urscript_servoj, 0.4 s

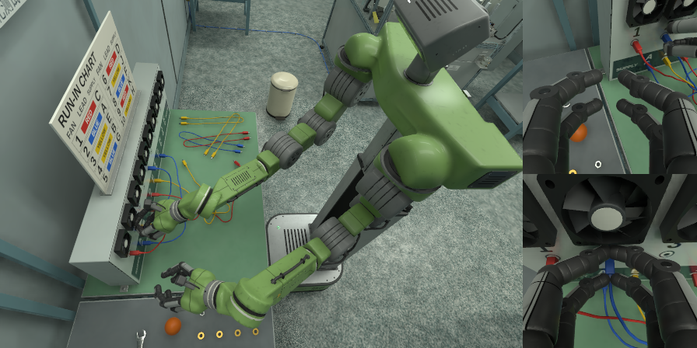R joints -39 35 44 22 -15 -72 156, 726 167 167, 79 -1 -62, -1 -100 0, 0, tips 18 -5 143, 18 5 144, -18 8 146, -18 -8 146. L joints 33 -20 93 42 70 -92 70, 620 349 216, 78 -28 -56, -34 -94 0, 15, tips 18 16 146, 18 -16 147, -18 -16 147, -18 16 146. Torso joints 701. Base. Camera 472 497 941, -13 -55 -82, -99 7 11
servoj([-0.6858, 0.6118, 0.7596, 0.3909, -0.2607, -1.2595, 2.7194]) # right
rq_move(255) # right
set_thumb([0.018, -0.005, 0.143]) # right
set_index([0.018, 0.005, 0.144]) # right
set_middle([-0.018, 0.008, 0.146]) # right
set_ring([-0.018, -0.008, 0.146]) # right
servoj([0.5721, -0.3489, 1.6205, 0.7334, 1.2196, -1.6094, 1.2210]) # left
rq_move(225) # left
set_thumb([0.018, 0.016, 0.146]) # left
set_index([0.018, -0.016, 0.147]) # left
set_middle([-0.018, -0.016, 0.147]) # left
set_ring([-0.018, 0.016, 0.146]) # left
set_torso([0.701])
set_base([0.000, 0.000, 0.0000])

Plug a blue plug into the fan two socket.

servoj([-0.6883, 0.6057, 0.7622, 0.3935, -0.2618, -1.2611, 2.7220]) # right
rq_move(252) # right
set_thumb([0.018, -0.009, 0.145]) # right
set_index([0.018, 0.008, 0.145]) # right
set_middle([-0.018, 0.006, 0.145]) # right
set_ring([-0.018, -0.005, 0.145]) # right
servoj([0.5729, -0.3506, 1.6219, 0.7347, 1.2206, -1.6104, 1.2213]) # left
rq_move(224) # left
set_thumb([0.018, 0.016, 0.147]) # left
